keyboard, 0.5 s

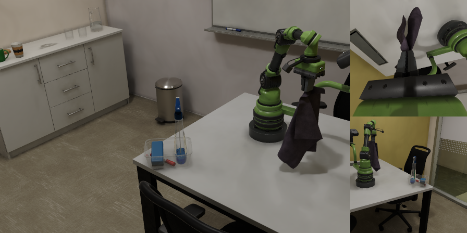R 449 589 1325, 1 100 0, -58 0 81, 3. Camera 960, -3 46 89, 100 6 0

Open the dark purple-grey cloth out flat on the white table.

-
